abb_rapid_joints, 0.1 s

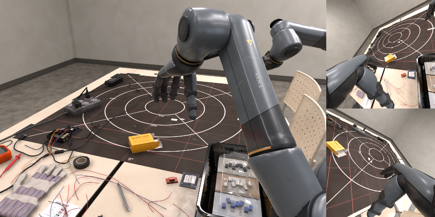R joints 91 34 -63 97 -120 93 -102, 506 88 275, 0 0 -100, 100 0 0, 96, tips 17 -13 122, 29 106 123, 6 107 125, -18 107 121. L joints -31 66 73 127 93 -97 10, 338 507 368, 0 -2 -100, -100 1 0, 96, tips 17 13 122, 29 -106 123, 6 -107 125, -18 -107 121. Torso joints 585. Camera -150 796 619, 81 -41 -42, -45 -89 0
T_ROB_R: MoveAbsJ [90.7,34.4,-62.6,97.1,-119.5,93.4,-102.5], vmax, fine, tool0;
T_ROB_R: g_MoveTo 96.0;
T_ROB_R: Set_thumb [16.8,-12.6,122.0];
T_ROB_R: Set_index [29.1,105.9,123.5];
T_ROB_R: Set_middle [5.6,106.9,124.6];
T_ROB_R: Set_ring [-18.0,106.8,121.1];
T_ROB_L: MoveAbsJ [-31.3,66.1,72.6,126.6,93.2,-96.6,9.6], vmax, fine, tool0;
T_ROB_L: g_MoveTo 96.0;
T_ROB_L: Set_thumb [16.8,12.6,122.0];
T_ROB_L: Set_index [29.1,-106.0,123.5];
T_ROB_L: Set_middle [5.6,-106.9,124.6];
T_ROB_L: Set_ring [-18.0,-107.0,121.0];
Set_torso [585.2];

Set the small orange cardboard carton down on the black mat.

T_ROB_L: MoveAbsJ [-28.6,66.1,68.4,125.2,92.9,-94.5,9.6], vmax, fine, tool0;
